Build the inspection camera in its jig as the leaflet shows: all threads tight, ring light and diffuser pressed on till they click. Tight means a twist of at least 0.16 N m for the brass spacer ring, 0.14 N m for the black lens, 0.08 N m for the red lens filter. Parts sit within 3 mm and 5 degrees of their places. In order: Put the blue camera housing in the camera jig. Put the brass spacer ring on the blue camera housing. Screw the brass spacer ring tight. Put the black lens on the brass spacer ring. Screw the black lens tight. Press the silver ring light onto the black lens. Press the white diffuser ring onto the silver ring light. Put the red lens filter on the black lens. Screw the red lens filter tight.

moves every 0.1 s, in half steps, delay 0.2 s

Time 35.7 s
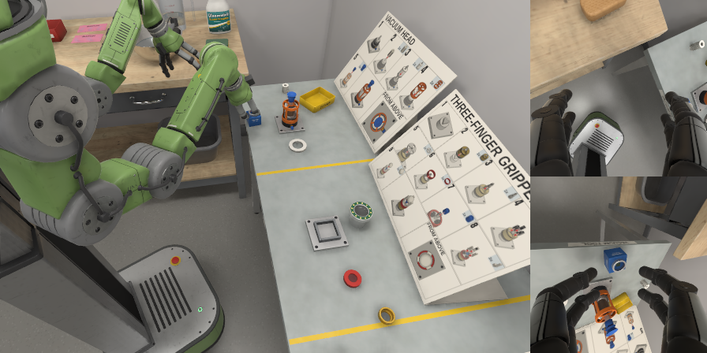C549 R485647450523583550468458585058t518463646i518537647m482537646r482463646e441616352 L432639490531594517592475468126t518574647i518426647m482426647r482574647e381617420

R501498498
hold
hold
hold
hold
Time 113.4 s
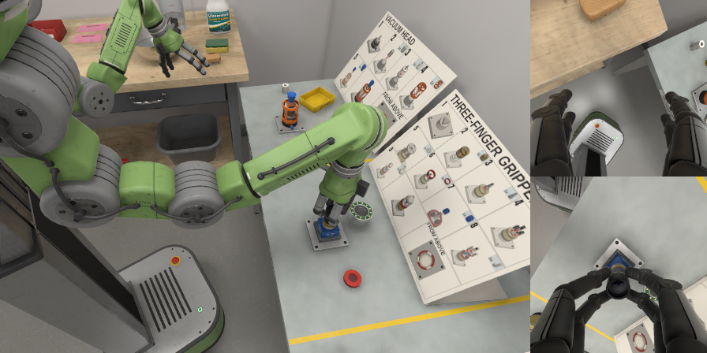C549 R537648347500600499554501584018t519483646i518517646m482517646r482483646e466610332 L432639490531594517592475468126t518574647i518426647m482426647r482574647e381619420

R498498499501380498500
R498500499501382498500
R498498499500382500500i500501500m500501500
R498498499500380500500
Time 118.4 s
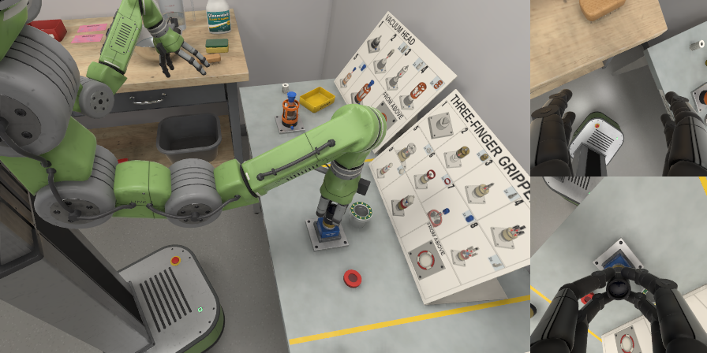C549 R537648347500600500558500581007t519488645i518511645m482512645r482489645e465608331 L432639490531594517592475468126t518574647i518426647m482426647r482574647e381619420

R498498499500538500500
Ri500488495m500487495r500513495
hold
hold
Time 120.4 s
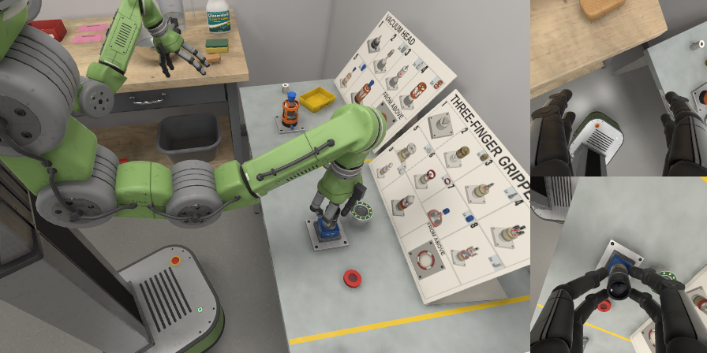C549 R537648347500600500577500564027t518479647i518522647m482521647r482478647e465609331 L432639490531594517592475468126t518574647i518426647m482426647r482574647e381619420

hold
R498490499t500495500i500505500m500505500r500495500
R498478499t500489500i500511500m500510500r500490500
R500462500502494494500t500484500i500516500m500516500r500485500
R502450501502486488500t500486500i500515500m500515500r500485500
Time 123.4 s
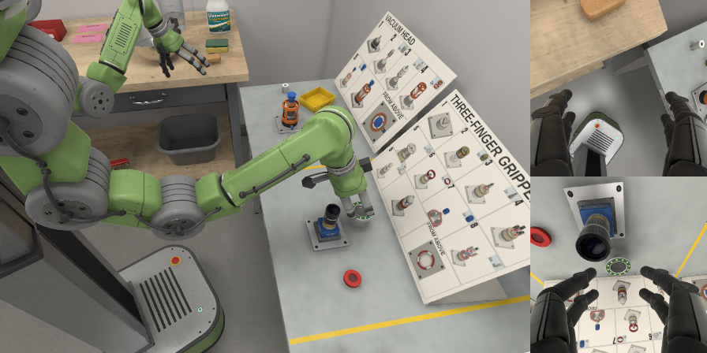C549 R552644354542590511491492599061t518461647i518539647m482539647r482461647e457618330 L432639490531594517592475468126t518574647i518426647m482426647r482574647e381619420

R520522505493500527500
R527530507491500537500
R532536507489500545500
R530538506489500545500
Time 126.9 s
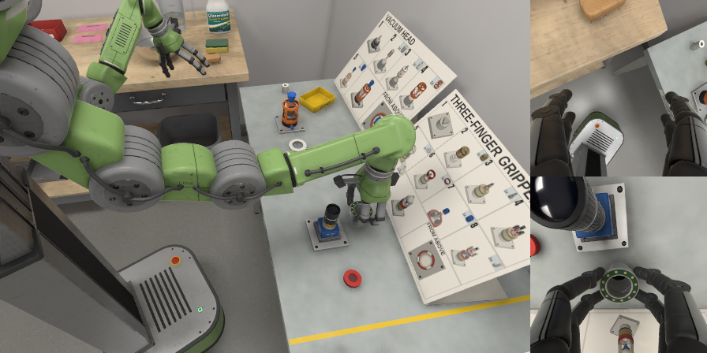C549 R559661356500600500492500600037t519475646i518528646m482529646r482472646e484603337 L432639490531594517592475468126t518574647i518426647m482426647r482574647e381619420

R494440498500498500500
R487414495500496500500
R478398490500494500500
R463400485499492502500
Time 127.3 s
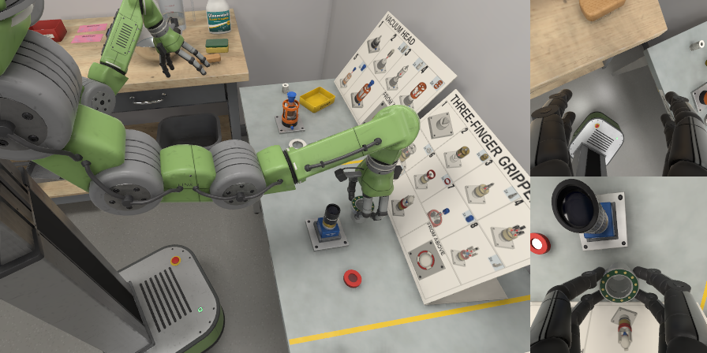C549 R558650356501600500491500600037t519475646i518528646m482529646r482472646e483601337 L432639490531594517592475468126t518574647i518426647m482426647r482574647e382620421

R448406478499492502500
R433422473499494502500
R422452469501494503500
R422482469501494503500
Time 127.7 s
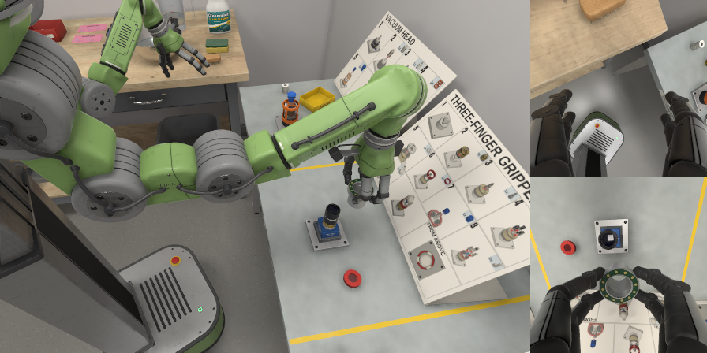C549 R550633353502600500486500599037t519475646i518528646m482529646r482472646e479596336 L432639490531594517592475468126t518574647i518426647m482426647r482574647e382620421

R446508477
R476520490499498504500
R495518496
Re489472501
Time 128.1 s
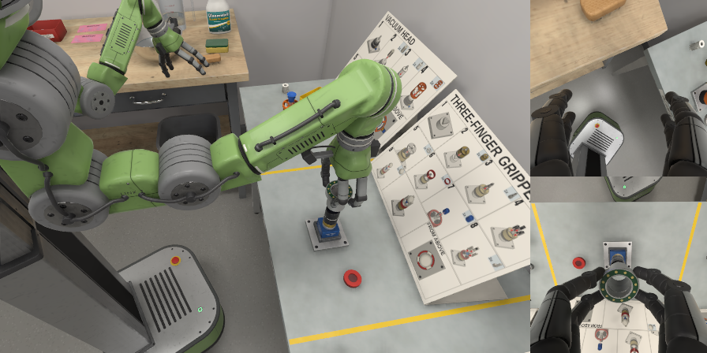C549 R537630347501600501483499599037t519475646i518528646m482529646r482472646e467595332 L432639490531594517592475468126t518574647i518426647m482426647r482574647e382620421

R498500499
Ri501466487m501466487r501532488
Ri501466486m501466486r501532487e487472500
Ri501466486m501466486r501532487
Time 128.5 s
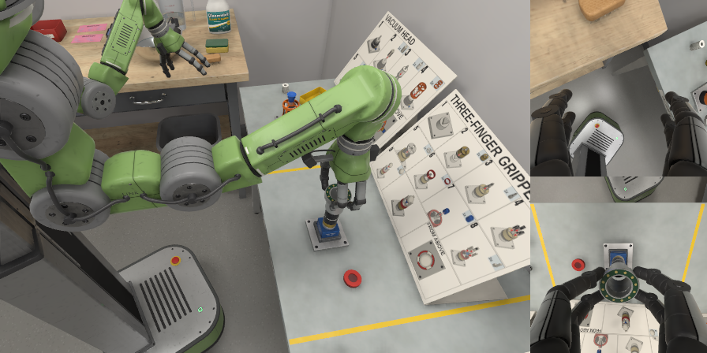C549 R537632347500600501483499598037t519475646i518528646m482529646r482472646e466596331 L432639490531594517592475468126t518574647i518426647m482426647r482574647e382620421

Ri501467486m501466486r501532487
Ri501467487m501466487r501532488
Ri501467487m501466487r501532488
Rt499522492i501467487m501466487r501532488
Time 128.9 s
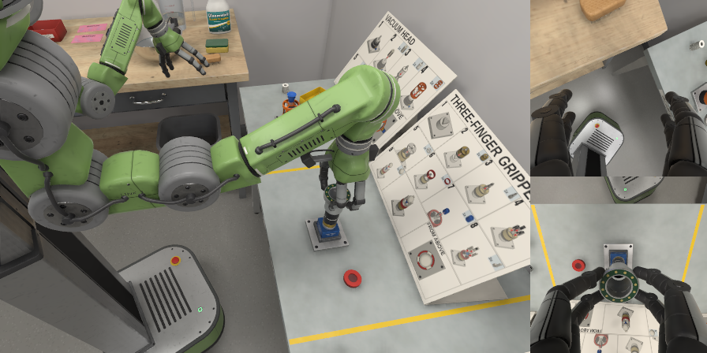C549 R537631347500600501483499598037t519475646i518528646m482529646r482472646e466596331 L432639490531594517592475468126t518574647i518426647m482426647r482574647e382620421

Ri501467487m501466487r501532488
Ri501467487m501466487r501532488
Ri502467487m502466487r502532488
R498500499t499530486i501456478m501456478r501543479
R498504499t499532485i501454476m501454476r501545477
R499506497i501454475m501453475r501545476
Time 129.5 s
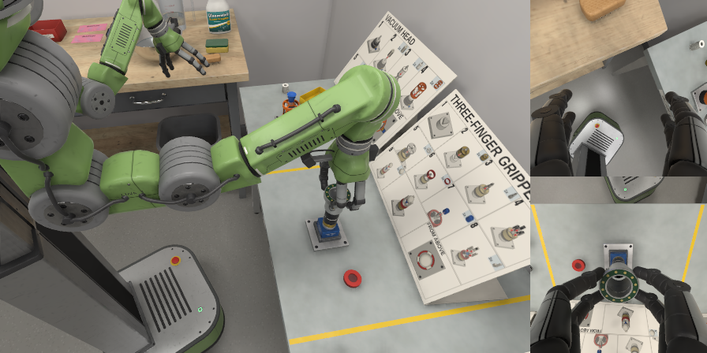C549 R537631347500600501483499598037t519474646i518528646m482529646r482472646e466596331 L432639490531594517592475468126t518574647i518426647m482426647r482574647e382620421

R499508497i501454475m501453475r501545476e500504500
R498508499i501454475m501453475r501545476e497502501
R498512499i501454475m501453475r501545476e497502501
R498510499i501454475m501453475r501545476e497504501
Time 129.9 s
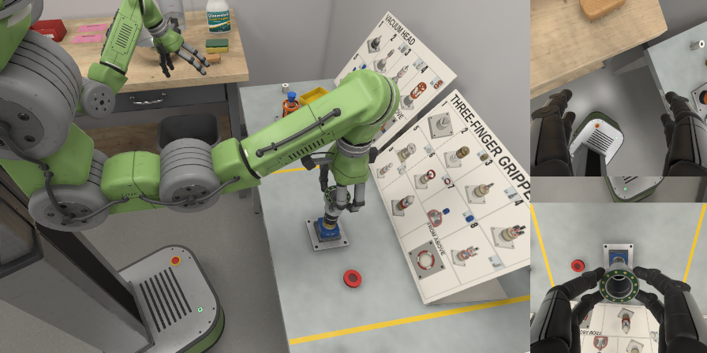C549 R537633347500600501483499598037t519475646i518528646m482528646r482473646e466596331 L432639490531594517592475468126t518574647i518426647m482426647r482574647e382620421

R498504499501500498500i501454475m501453475r502545476e499502502
Ri502454475m502453475r502545476e499500502
Ri502454475m502453475r502545476
Ri502454475m502453475r502545476
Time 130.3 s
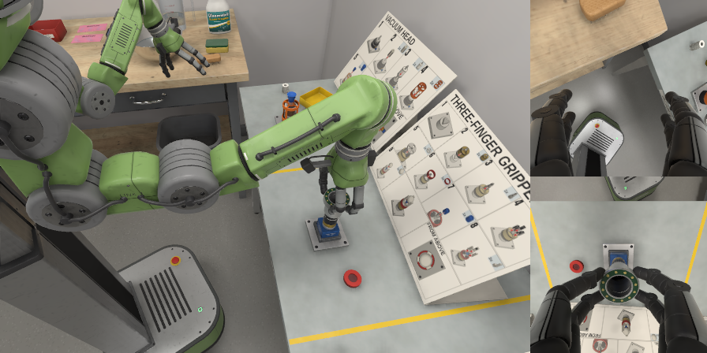C549 R537635347501600501483499598037t519475646i518528646m482528646r482473646e465597331 L432639490531594517592475468126t518574647i518426647m482426647r482574647e382620421

R498504499i502454475m502453475r502545476 Le504510506
R498518499i502454475m502453475r502545476
R498534499i502454475m502453475r502545476e497518501
R498548499i502454475m502453475r502545476e494522500
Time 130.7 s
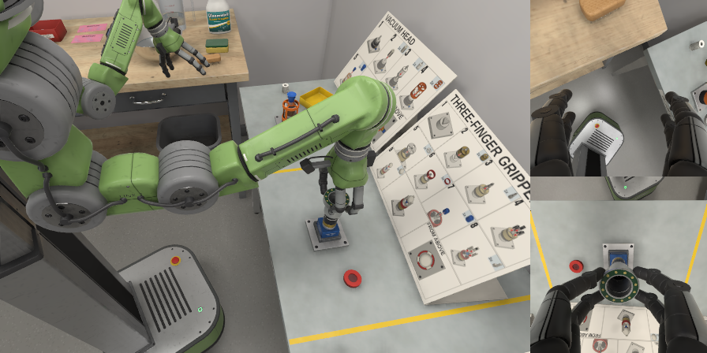C549 R537636347501600501483499598037t519475646i518528646m482528646r482473646e465597331 L432639490531594517592475468126t518574647i518426647m482426647r482574647e382620421

R496556499i502454475m502453475r502545476
R498550499i502454475m502453475r502545476
R499538497i502454475m502453475r502545476
R498532499i502454475m502453475r502545476
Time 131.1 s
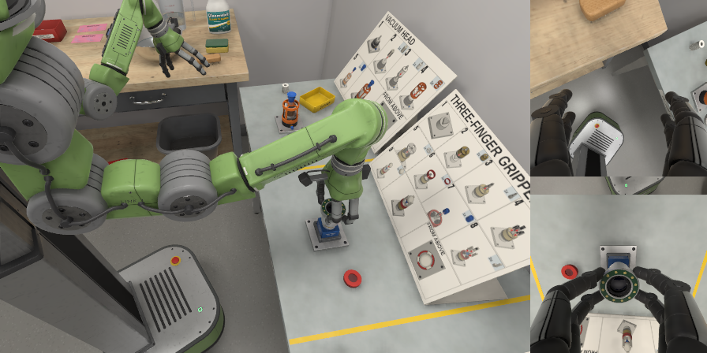C549 R537646347500600501483499598037t519475646i518528646m482528646r482473646e464603331 L432639490531594517592475468126t518574647i518426647m482426647r482574647e382621422

R496526499i502454476m502453475r502545477
R496530499
R498532499m500454476
hold
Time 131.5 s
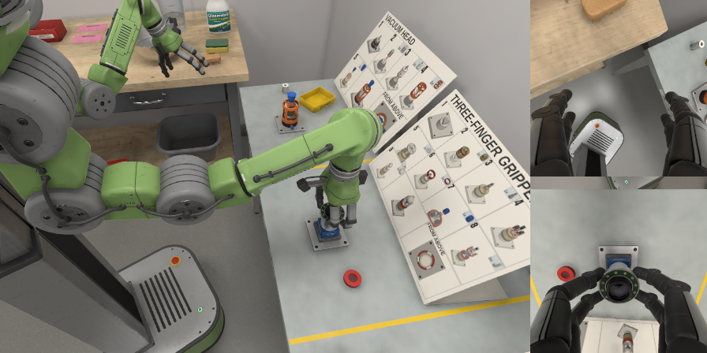C549 R537650347502600501483500598036t519475646i518527646m482528646r482473646e464606331 L431639490531593517592475468126t518574647i518426647m482426647r482574647e382621422

hold
R499526497
R499518497
R499508497
R499498497
R498492499
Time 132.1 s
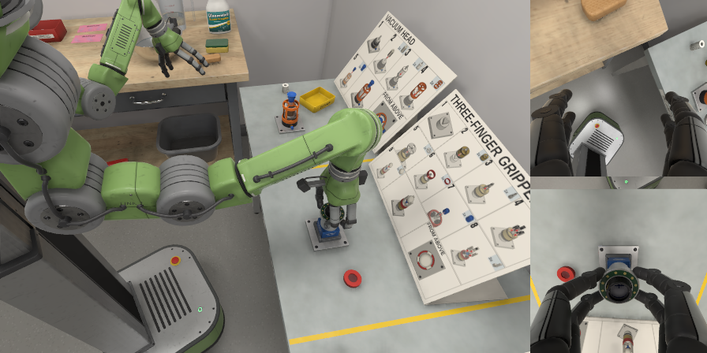C549 R537649347502600501483500599036t519475646i518527645m482528646r482473646e464606331 L431639490531593517592475468126t518574647i518426647m482426647r482574647e382621422

R498488499
R496488499
hold
hold
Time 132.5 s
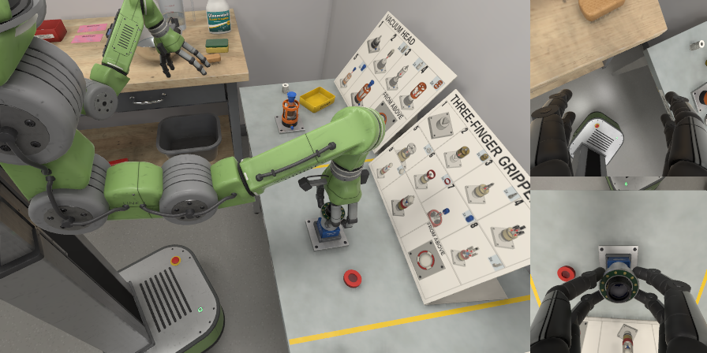C549 R537649347500600501483499598036t519475646i518527646m482528646r482473646e464605331 L432639490531594517592475468126t518574647i518426647m482426647r482574647e382621422

hold
Le506510506
R498502499
R498506499
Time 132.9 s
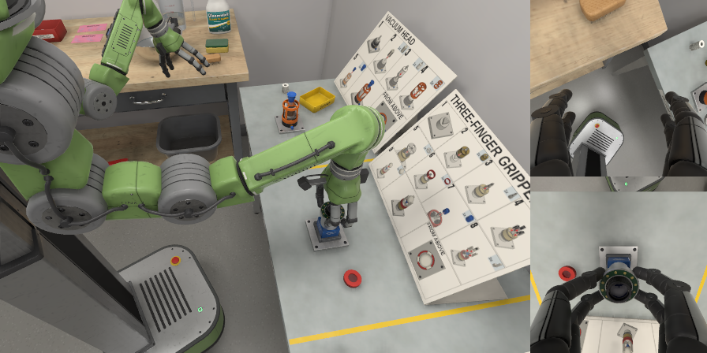C549 R537648347501600501483499598036t519475646i518527646m482528646r482473646e464605331 L432639490531594517592475468126t518574647i518426647m482426647r482574647e382622422

hold
R498500499
hold
hold
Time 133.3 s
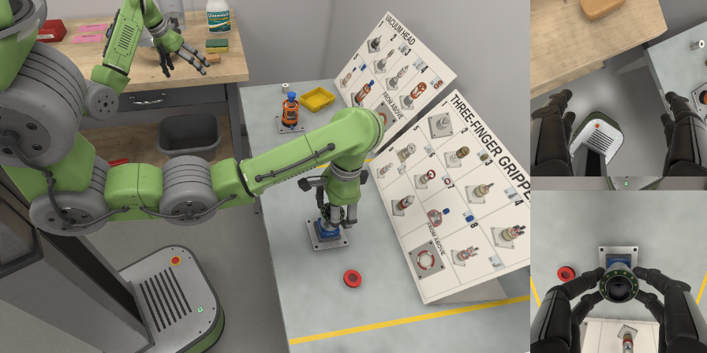C549 R537649347501600501483499598036t519475646i518527646m482528646r482473646e464606331 L432639490531594517592475468126t518574647i518426647m482426647r482574647e382622422

Rt500527488i500460482m500461483r500539483
Rt500517494i500465488m500465488r500534488
Rt499499503i500492502m500491502r500508502
Rt499469505i500527505m500526505r500473505
Rt499457502i500541501m500540501r500460501
Rt500460499i500537500m500537500r500463499
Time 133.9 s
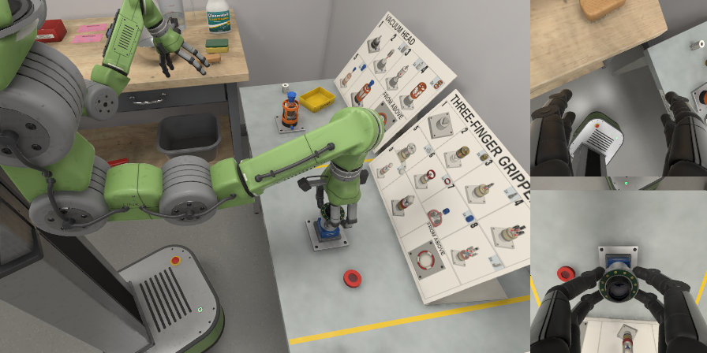C549 R537649347501600501483499598038t519473646i518527647m482528647r482471647e464606331 L432639490531594517592475468126t518574647i518426647m482426647r482574647e382622422

Rt500478496i500527495m500527495r500473495
Rt500491497i500514496m500514496r500487496
Rt500494498
Rt500496499i500504499
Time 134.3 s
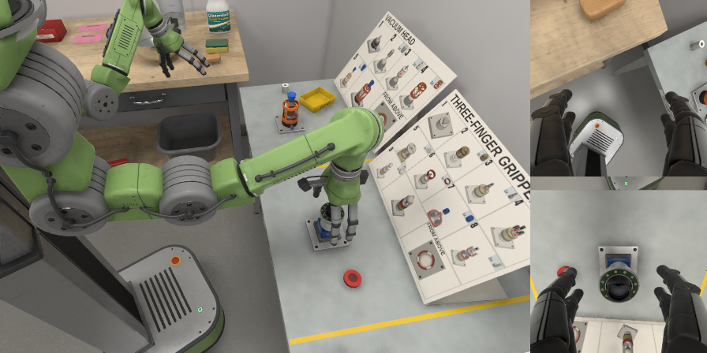C549 R537649347501600501483499598120t519430649i518566649m482566649r482433649e464606331 L432639490531594517592475468126t518574647i518426647m482426647r482574647e382622422

hold
R498496499t500506500i500496500m500497500r500504500
R499488497t500512500i500490500m500491500r500510500
R498476499499498497500t500513500i500488500m500488500r500512500
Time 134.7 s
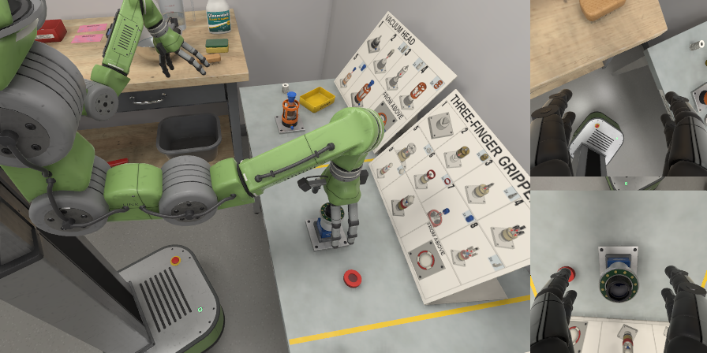C549 R537649347501600501483499598126t519424647i518574646m482574647r482427646e464606331 L432639490531594517592475468126t518574647i518426647m482426647r482574647e382622422

R494456504502490488500t500510500i500489500m500489500r500512500
R490442516505482474500t500507500i500489500m500489500r500512500
R483446538506472464500t500506500i500489500m500489500r500512500
R476460564508464458500t500505500i500489500m500489500r500512500
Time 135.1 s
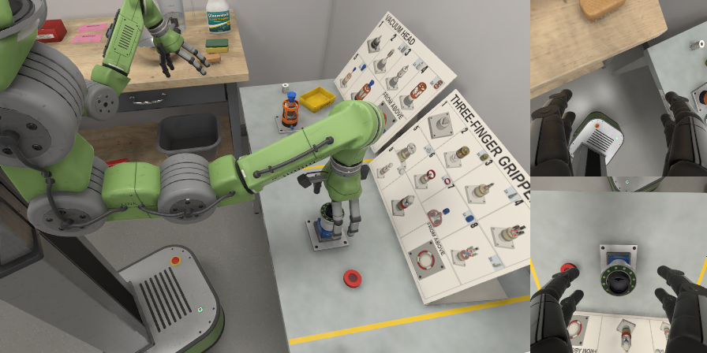C549 R537644348504600501480500598108t519438647i518562647m482562647r482439647e462605331 L432639490531594517592475468126t518574647i518426647m482426647r482574647e382622422

R473480584509460456500t500506500i500489500m500489500r500510500
R472498594507458460500t500507500i500496500m500496500r500505500
R473512598504456470500t500508500i500496500m500496500r500504500
R475520599501456477500t500509500i500497500m500497500r500502500
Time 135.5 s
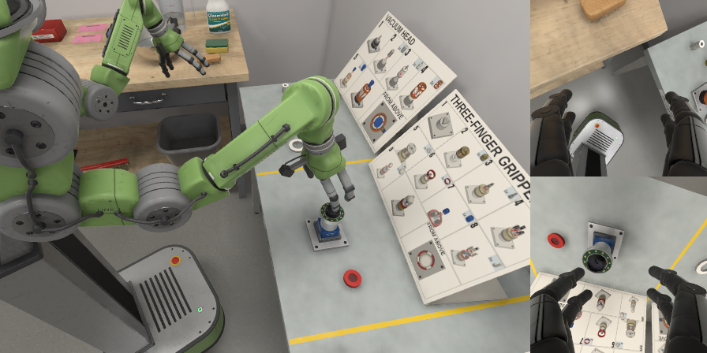C549 R534635360531594511457504590088t519445647i518549647m482549647r482452647e450612331 L432639490531594517592475468126t518574647i518426647m482426647r482574647e382622422

R475524597500456483500t500501500i500491500m500491500r500509500
R475528597498456487500t500513499i500473496m500473496r500526496
R476530595494456492500t500501500i500500499m500499500r500499500
R476532595491456495500t500507499i500493499m500492499r500506499
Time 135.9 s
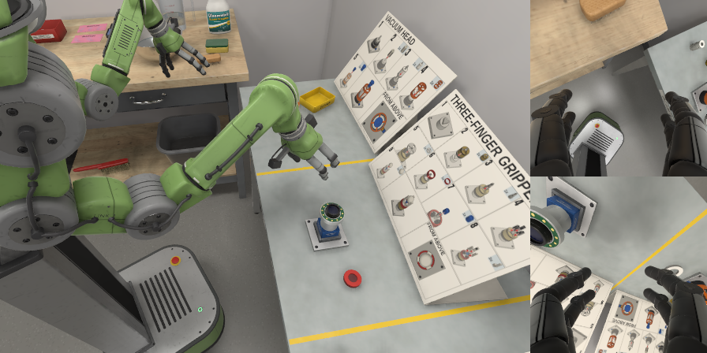C549 R529639381543587523433513573074t519454647i518544647m482544647r482457647e442619332 L432639490531594517592475468126t518574647i518426647m482426647r482574647e383622422

R476534595491458495500t500496500i500514501m500514501r500485501
R476538593492458493500
R478538590493458489500
R481534580498462487500
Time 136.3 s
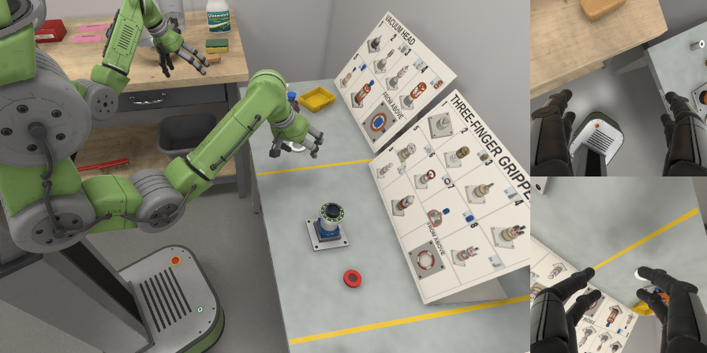C549 R523646404538587532413522544063t519458647i518537646m482537646r482463646e445620338 L432639490531594517592475468126t518574647i518426647m482426647r482574647e382622422

R484526558500472487500
R490516537501482490500
R495508515
hold
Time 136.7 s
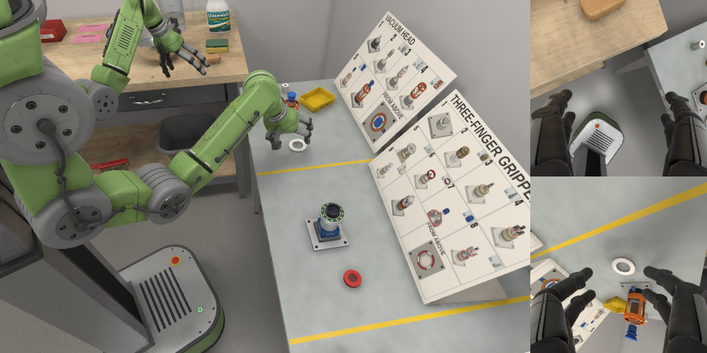C549 R519652419537585538407530524071t519456647i518543646m482543646r482456646e445621341 L432639490531594517592475468126t518574647i518426647m482426647r482574647e382622422

R499500497
hold
hold
hold
R501500498
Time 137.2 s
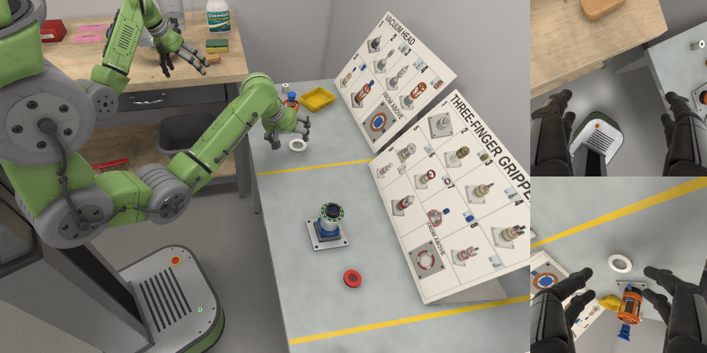C549 R518654421537584539407531521071t519456647i518543646m482544646r482456646e445622341 L432639490531594517592475468126t518574647i518426647m482426647r482574647e382622422

hold
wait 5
R503504503496498505500t500505493i500495493m500495493r500505493
R508514507490498511500
R516526514478500520500i500496493m500496493r500505493
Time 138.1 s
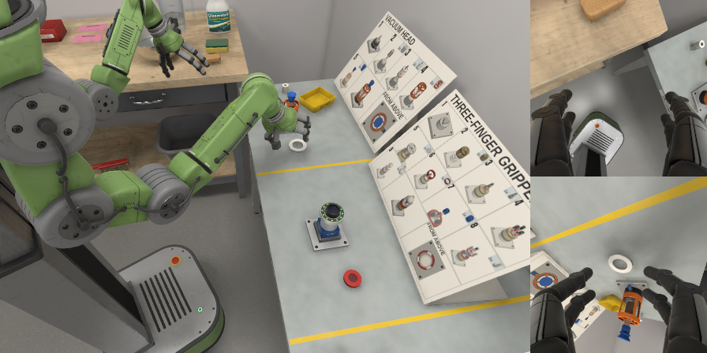C549 R519654421536585539407530520069t519457646i518542645m482542645r482457645e446621342 L432639490531594517592475468126t518574647i518426647m482426647r482574647e382622422

R522536522469500529500t500504494i500497494m500496494r500504494
R524542527463500534500
R525544526462500536500t500503498i500499500m500499500r500501500
R520544522466500533500t500505502i500490498m500490498r500510498
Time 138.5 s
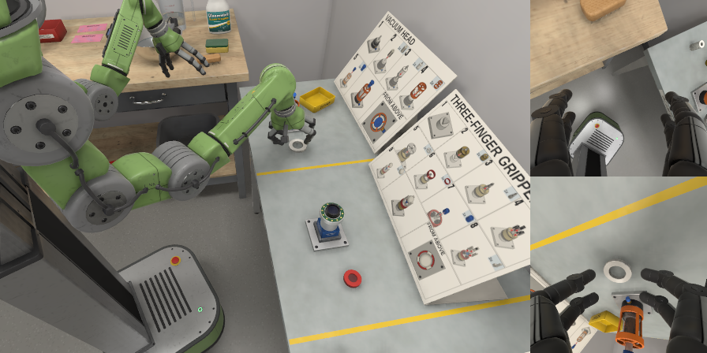C549 R522661425521595524403518515058t518463638i518537637m482536637r482464637e454616352 L432639490531594517592475468126t518574647i518426647m482426647r482574647e382622422

R514540513473500524500t500498501i500500499m500500499r500500499
R505530504485500514500t500501499i500497499m500497499r500503499
R499518497t500508496i500490496m500490496r500510496
Rt500500498i500503500m500503500r500497500
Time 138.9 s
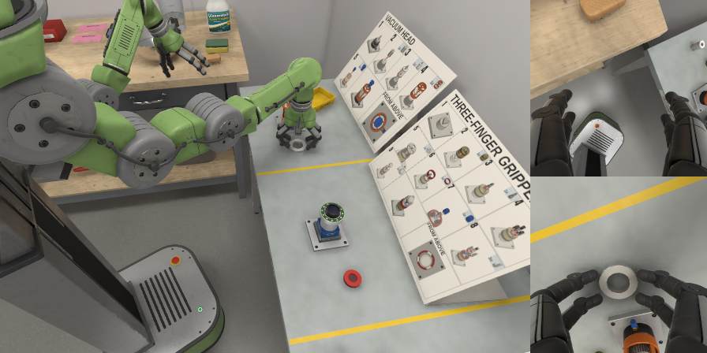C549 R526671428501600500401501513050t518465638i518532636m482531636r482468635e471600370 L432639490531594517592475468126t518574647i518426647m482426647r482574647e382622422

R499500497
Rt500494500i500509501m500509501r500492501
Ri500504500m500504500r500496500
Rt500501497i500498496m500499496r500501496
